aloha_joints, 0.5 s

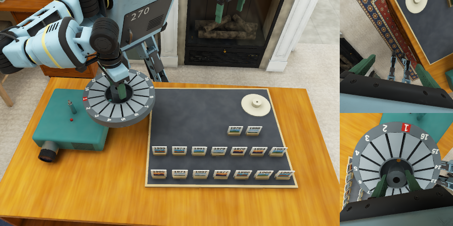R joints 110 74 -72 123 -82 103 -35, 386 -355 204, 0 0 -100, -100 8 0, 47. L joints 124 37 -75 113 108 -106 80, 408 145 284, 0 0 -100, 0 -100 0, 110. Torso joints 439. Base. Camera 917 -599 818, -45 40 -80, 66 75 0
[2.169, 0.645, -1.305, 1.981, 1.881, -1.851, 1.403, 1.00, 1.925, 1.297, -1.257, 2.155, -1.425, 1.801, -0.616, 0.43, 0.439, 0.000, 0.000, 0.000]

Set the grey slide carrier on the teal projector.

[2.169, 0.645, -1.305, 1.982, 1.881, -1.851, 1.403, 1.00, 1.905, 1.462, -1.217, 2.210, -1.397, 1.805, -1.058, 0.34, 0.439, 0.000, 0.000, 0.000]
